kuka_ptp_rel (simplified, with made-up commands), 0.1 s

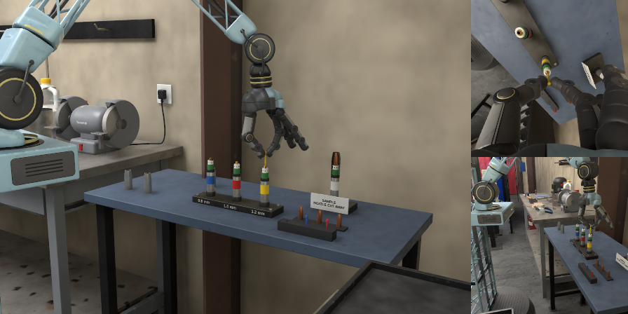R joints -4 33 -32 107 26 42 -21, 672 -236 184, 8 -3 -100, 93 -36 9, 2, tips 0 -15 175, 30 100 174, 0 11 178, -30 106 171. Torso joints 559. Camera -339 -1160 449, 68 70 -20, 72 -69 0

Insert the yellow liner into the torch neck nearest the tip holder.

PTP_REL {A1 -0.08, A2 0.19, A3 0.01, A4 0.05, A5 0.00, A6 -0.28, A7 0.10}
GRIP(0.0)
